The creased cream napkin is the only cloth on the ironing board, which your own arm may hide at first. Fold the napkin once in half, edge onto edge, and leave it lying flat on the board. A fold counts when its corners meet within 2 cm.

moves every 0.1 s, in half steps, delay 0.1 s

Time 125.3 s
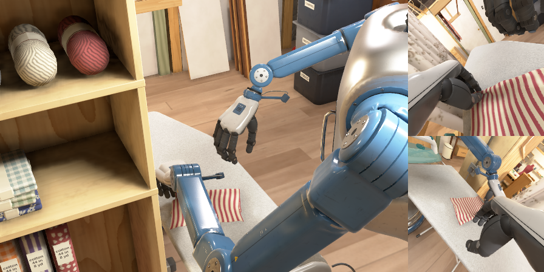C533 R520755619500600500427500432060t521526676i530607678m505607678r482607673l461610655e641653648 L465778595492597523533525409000t522439674i529419678m505422677r483425672l461422655e506716446

hold
hold
hold
Lr500499500l500499500
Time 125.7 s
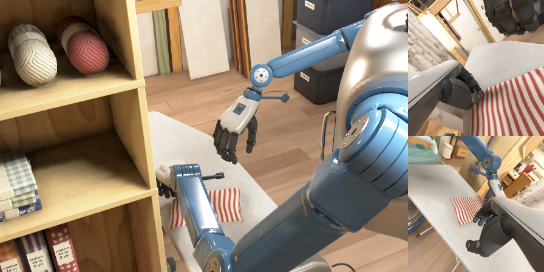C533 R520755619500600500427500432060t521526676i530607678m505607678r482607673l461610655e641653648 L465778595492597523533525409000t522439674i529419678m505422677r483425672l461422655e506716446

Lt500499499i500504498m500498500r500495501l500495500
Lt499510502i500497500m500493501r500490500l500492500
Lt499515502i501494500m500491501r500489500l500492500
Lt499515502i501493501l500492500
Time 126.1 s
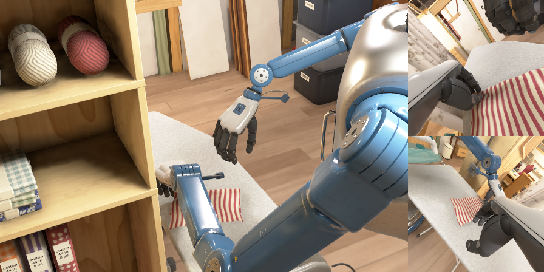C533 R520755619500600500427500432060t521526676i530607678m505607678r482607673l461610655e641653648 L465778595492597523533525409005t522444675i529418677m505418677r483417673l461416655e506716446

Lt500508501
Lt500502500i500499500
hold
L503496501501500502500t500501500i500498500m500498500r500498500l500498500
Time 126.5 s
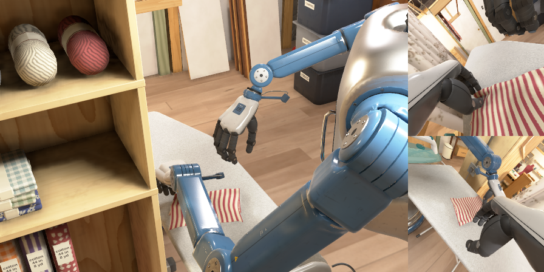C533 R520755619500600500427500432060t521526676i530607678m505607678r482607673l461610655e641653648 L465778595492597523533525409020t521455676i530413678m505413678r483412673l461409655e506716446

L501496509504502510500
L502488515506504513500
L505474518504504514500
L506456510500504514500
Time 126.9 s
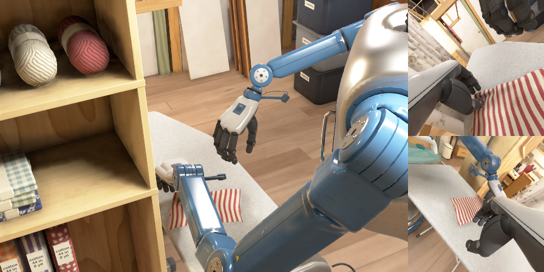C533 R520755619500600500427500432060t521526676i530607678m505607678r482607673l461610655e641653648 L465777597486596526530529409023t521456676i530411678m505411678r483410673l461408655e508717447

L513448491494504513500e486492497
L518446469491502508500
L522450457489502502500
L525456451489504498500
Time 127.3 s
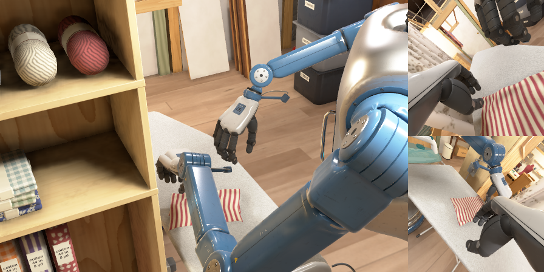C533 R520755619500600500427500432060t521526676i530607678m505607678r482607673l461610655e641653648 L467766595479595522526527407023t521456676i530411678m505411678r483410673l461408655e506717445

L526462448491504496500
L526466448490502495500
L529470446488502496500
L529472448488504496500
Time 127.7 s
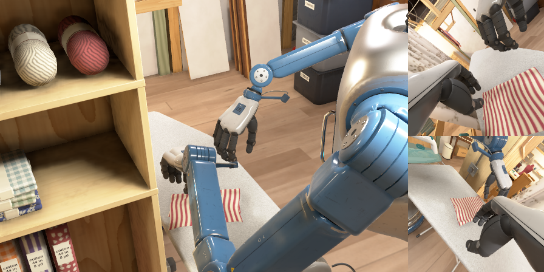C533 R520755619500600500427500432060t521526676i530607678m505607678r482607673l461610655e641653648 L473759584481597517525521405023t521456676i530411678m505411678r483410673l461408655e504717437

L525480453488504496500
L518484465490502495500
L513488475491502496500
L509492485493502497500
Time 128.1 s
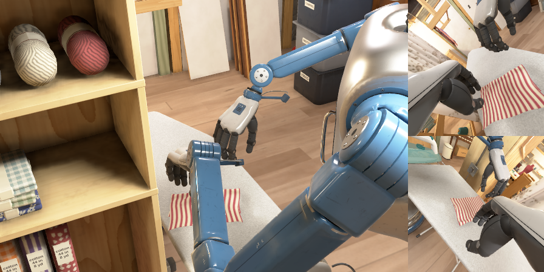C533 R520755619500600500427500432060t521526676i530607678m505607678r482607673l461610655e641653648 L477755575483598511523514404023t521456676i530411678m505411678r483410673l461408655e502716431

L505496492496502498500
hold
hold
hold
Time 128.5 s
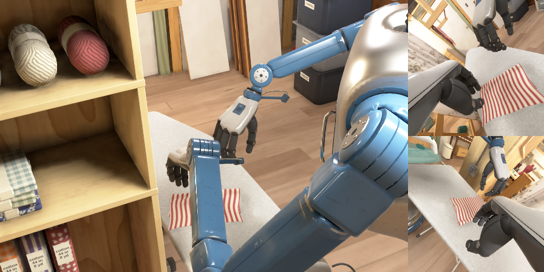C533 R520755619500600500427500432060t521526676i530607678m505607678r482607673l461610655e641653648 L478754574484598508522512403023t521456676i530411678m505411678r483410673l461408655e500715431

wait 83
L502498496
R494496494501502502500t500497500i500504500m500503500r500504500l500504500e491504501 L503496493
R486496490501506502500t500493500i500507500m500507500r500507500l500506500 L506494491500498500500
R475496483504512502500t500490500i500510500m500510500r500510500l501506500 L509494487
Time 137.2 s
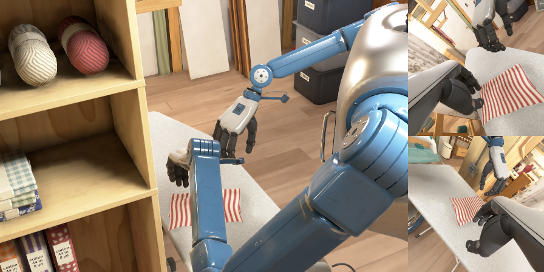C533 R519755619500600500426500433063t521524676i530609678m505609678r482610673l461613655e641653649 L478754574484598508522512403023t521456676i530411678m505411678r483410673l461408655e500715431

R468498476504516502500t500489500i500510500m500511500r500510500l500509500 L509494485498498501500
R460500471504520502500t500489500i500511500m500511500r500511500l500511500 L509492480498496501500
R455500470505522504500t500489500i500510500m500510500r500511500l500508500 L510490479
R453504468508524505500t500489500i500511500m500510500r500511500l501506499 L512492478499496498500
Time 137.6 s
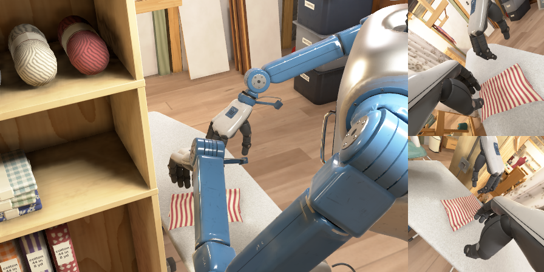C533 R511755614499600502418501443091t521511676i530623678m505623678r482623673l461626655e638657648 L480753571484598507525511404023t521456676i530411678m505411678r483410673l461408655e502716429

R453504468508524505500t500489500i500510500m500510500r500510499l500509497 L513490480
R453508468506522506500t500490500i500509500m500510500r500509499l499510496 L513490480500496500500
R456512469506522506500 L513490480498496501500
R456516469506522506500 L515492479
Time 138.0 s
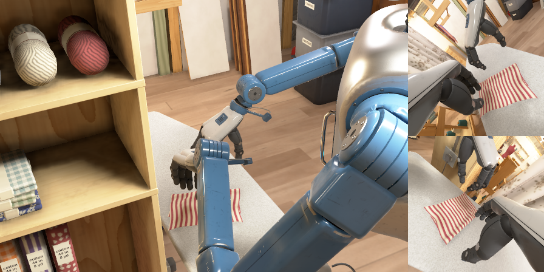C533 R501757609498600506409501458118t521497676i530636678m505636678r482637672l461635652e633667645 L483751567484598507527511404023t521456676i530411678m505411678r483410673l461408655e503717426

R456520469506522506500 L513490480497498499500
R459524469506522506500 L512492478499496498500
R463528472508524505500 L512490478500496500500
R466532472508524505500 L514492477498496501500
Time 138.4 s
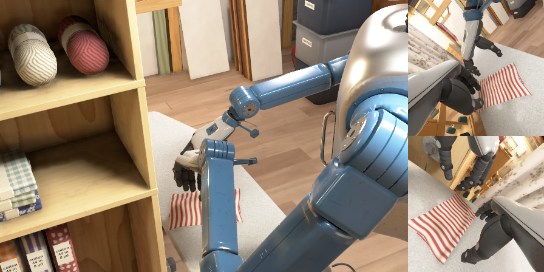C533 R492762603497600509403499474121t521495676i530637678m505637678r482638672l461636651e627681639 L485750563484599506530511405023t521456676i530411678m505411678r483410673l461408655e504718423

R469536474508522505500 L513492480497496499500
R475534480507518503500 L511492484
R482530483505514504500 L509492487500498500500
R490522488504510502500 L507494488
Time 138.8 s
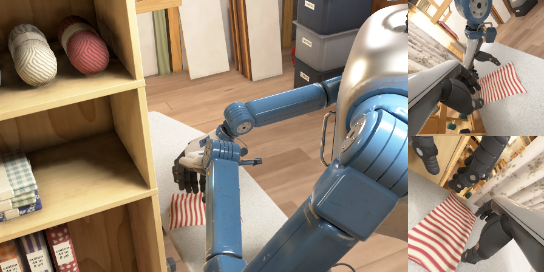C533 R485769599497599513401498489121t521495676i530637678m505637678r482638672l461636651e622695629 L487748559484599505532510406023t521456676i530411678m505411678r483410673l461408655e506719421

R496514490504506502500 L506496491
R498504494503504501500
hold
hold
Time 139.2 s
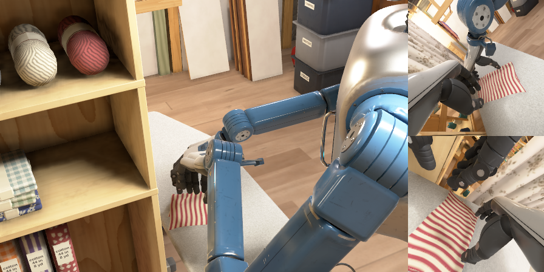C533 R484772597497599515400497494121t521495676i530637678m505637678r482638672l461636651e621700625 L488748558484599505532510406023t521456676i530411678m505411678r483410673l461408655e507720420

hold
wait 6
R502502499
R500512500
R501522502
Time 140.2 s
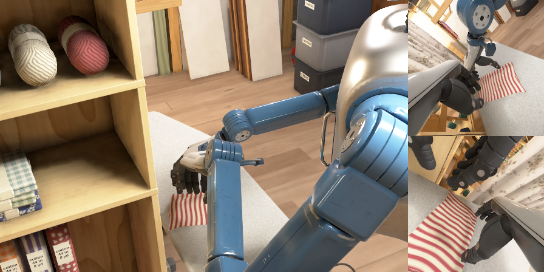C533 R484772598497599515400498494121t521495676i530637678m505637678r482638672l461636651e621700625 L488748558484599505532510406023t521456676i530411678m505411678r483410673l461408655e507720420

R501526502
R501526502
R500526500
R502522499
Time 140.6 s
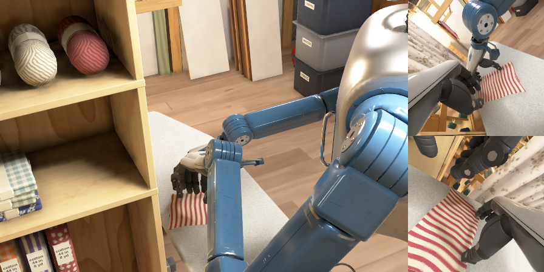C533 R484778598497599515400498494121t521495676i530637678m505637678r482638672l461636651e621702623 L488748558484599505532510406023t521456676i530411678m505411678r483410673l461408655e507720420

R502512499
Rt501502500
R504506500
R504504500t502502501
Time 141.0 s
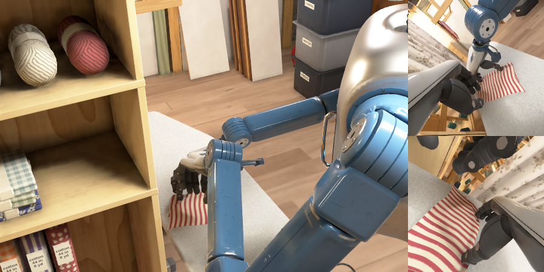C533 R483780598497599515400498494122t520494676i530637678m505638678r482638672l461636651e621702622 L488748558484599505532510406023t521456676i530411678m505411678r483410673l461408655e507720420

R502502499t502502501
Rt502502501
R503502498
Rt502503501
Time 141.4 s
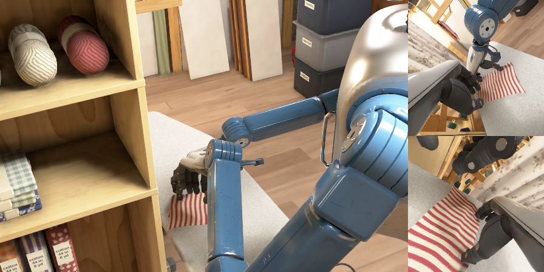C533 R483780599497599515400498494121t520495676i530637678m505638678r482638672l461636651e620702622 L488748558484599505532510406023t521456676i530411678m505411678r483410673l461408655e507720420

Rt503503501
Ri499500501
Rt503502500
R502502499500500504500t502500500
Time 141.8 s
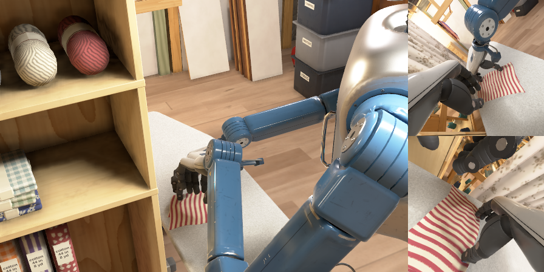C533 R484780599498599515400499494120t521496677i530637678m505637678r482638672l461636651e621702623 L488748558484599505532510406023t521456676i530411678m505411678r483410673l461408655e507720420

R502502503t501503501i500497500m500499500r500496500l500499500
R501502509500500504500t501509502i500495500m500498500r500495500l500498501
R501502513t500513502i500494501m500497500
R502500518t499512501i500496500
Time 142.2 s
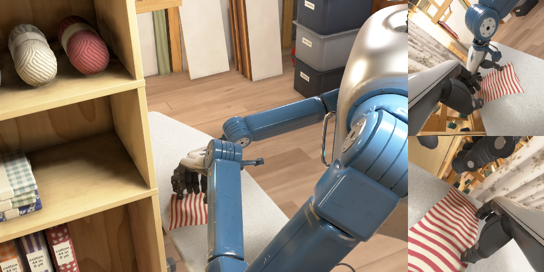C533 R483780599496599515400497494119t523495677i529634679m505637678r482634672l462632653e621702623 L488748558484599505532510406023t521456676i530411678m505411678r483410673l461408655e507720420

R499500520t498509501i500498500r500499500
R499500520t498504500r500498500l500499500
R499500517t498501500m500499500r500497500l500498501
R499500517t498498500i501502500
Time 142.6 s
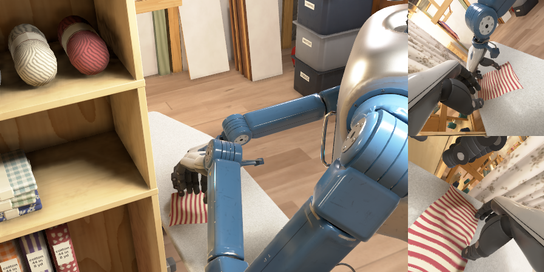C533 R483779603496599515400497494108t523504678i529630679m505635678r482632672l461633653e621700624 L488748558484599505532510406023t521456676i530411678m505411678r483410673l461408655e506720420

R500498519t498498499
R500498519t499497499i500502499
R500498519m500501500
R500498514m500500499r500499500l500499500
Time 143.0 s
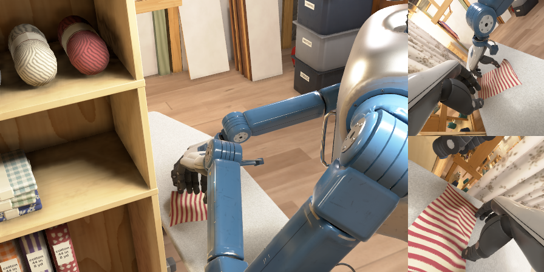C533 R483779607496599515400497494110t522501677i530632679m505634678r482630672l461632653e622699626 L488748558484599505532510406023t521456676i530411678m505411678r483410673l461408655e506720420

R500498512r500498500
R501500509t499498500i500502500m500501500r500506500l500505498
Rt498495499i500505500m500503500r500509500l500506498
Rt498495499l500506498
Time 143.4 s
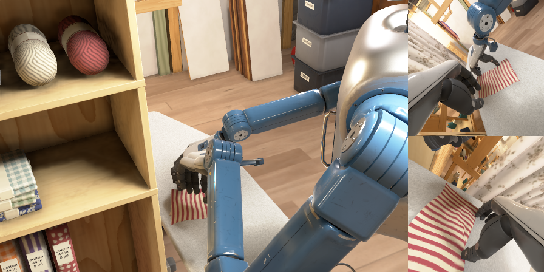C533 R482779610495599515400496494113t523499677i529633678m505634677r482630672l461633653e622698627 L488748558484599505532510406023t521456676i530411678m505411678r483410673l461408655e506720420

Rt498496499m500502500
Rt499497500
Rt499498500
Ri500499500
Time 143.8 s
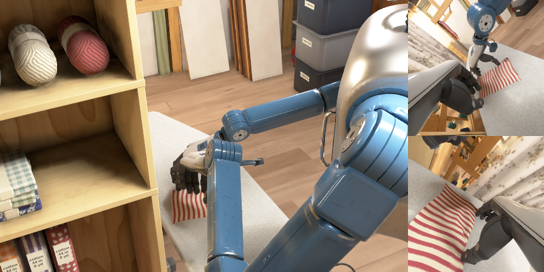C533 R482780610495599515400496494122t521494676i529638678m505637678r482638672l461636651e622698627 L488748558484599505532510406023t521456676i530411678m505411678r483410673l461408655e506720420

Rt500501500
hold
hold
Rt500501500
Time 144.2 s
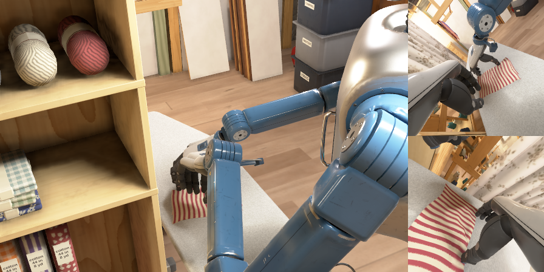C533 R482779610495599515400496494122t521494676i529637678m505637678r482638672l461636651e622698627 L488748558484599505532510406023t521456676i530411678m505411678r483410673l461408655e506720420

Rt501502500
hold
hold
hold
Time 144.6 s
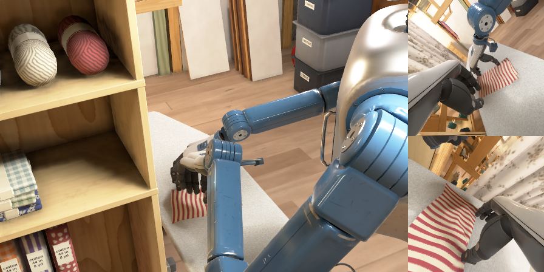C533 R482779610495599515400496494120t521496676i529637678m505637678r482638672l461636651e622698627 L488748558484599505532510406023t521456676i530411678m505411678r483410673l461408655e506720420

Rt500500501
hold
hold
hold
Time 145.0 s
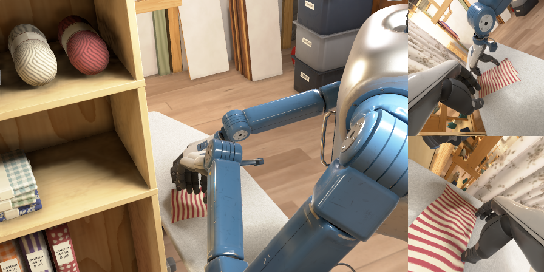C533 R482779610495599515400496493119t521496677i529637678m505637678r482638672l461636651e622698627 L488748558484599505532510406023t521456676i530411678m505411678r483410673l461408655e506720420

hold
hold
Rt501499499
hold
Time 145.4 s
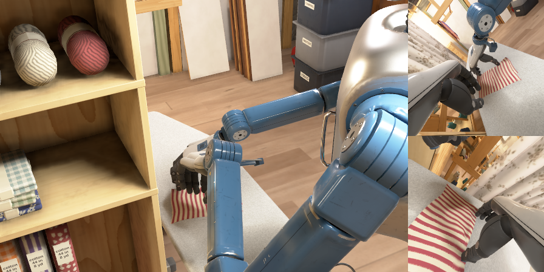C533 R482779610495599515400496494119t521496677i529636678m505637678r482638672l461636651e622698627 L488748558484599505532510406023t521456676i530411678m505411678r483410673l461408655e506720420

hold
hold
hold
hold
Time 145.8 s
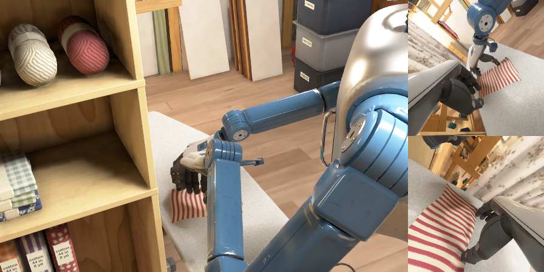C533 R482779610495599515400496494120t522495676i529637678m505637678r482638672l461636651e622698627 L488748558484599505532510406023t521456676i530411678m505411678r483410673l461408655e506720420

hold
hold
hold
hold
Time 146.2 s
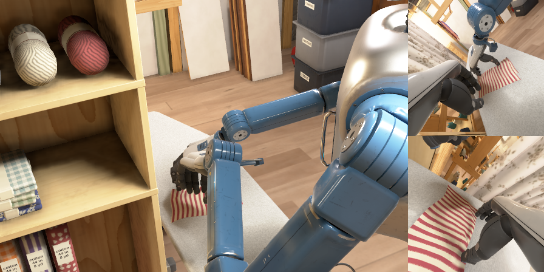C533 R482779610495599515400496493120t522495676i529637678m505637678r482638672l461636651e622698627 L488748558484599505532510406023t521456676i530411678m505411678r483410673l461408655e506720420

Rt499500500
hold
hold
hold
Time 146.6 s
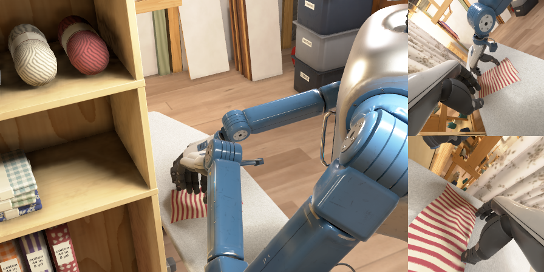C533 R482779610495599515400496494120t521495676i529637678m505637678r482638672l461636651e622698627 L488748558484599505532510406023t521456676i530411678m505411678r483410673l461408655e506720420

Rt500501501
R501496497
hold
hold
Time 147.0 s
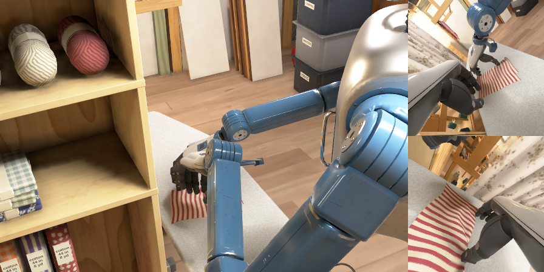C533 R482779610495599515400496494120t521496677i529637678m505637678r482638672l461636651e622698627 L488748558484599505532510406023t521456676i530411678m505411678r483410673l461408655e506720420

hold
Rt501500499
hold
hold
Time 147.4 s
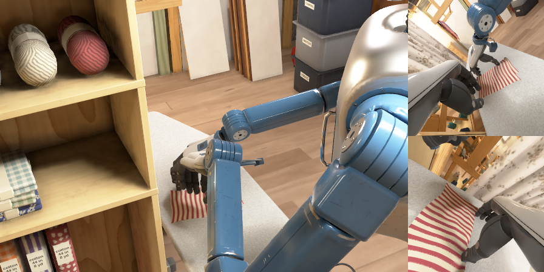C533 R482779610495599515400496494119t521496677i529637678m505637678r482638672l461636651e622698627 L488748558484599505532510406023t521456676i530411678m505411678r483410673l461408655e507720420

Rt500499500
hold
hold
R502490496
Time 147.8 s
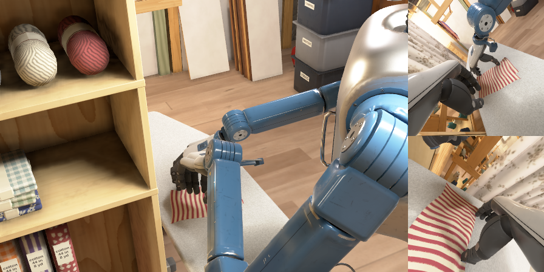C533 R482779610495599515400496493120t522496676i529637678m505637678r482638672l461636651e622698627 L488748558484599505532510406023t521456676i530411678m505411678r483410673l461408655e507720420

R501482494502496499500
R500474488502494499500
R500470481502494499500
R498476471501492497500
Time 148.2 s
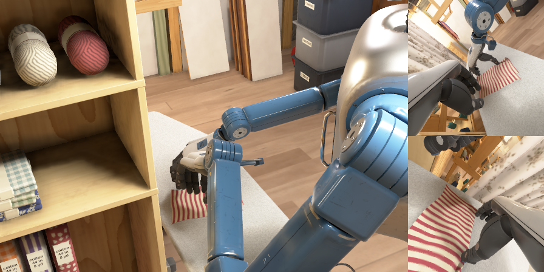C533 R482776609495599516400496491120t522495676i529637678m505637678r482638672l461636651e621696628 L488748558484599505532510406023t521456676i530411678m505411678r483410673l461408655e507720420

R496486464501492497500
R496504467502492499500
R496516472502494499500
R498520482502494499500
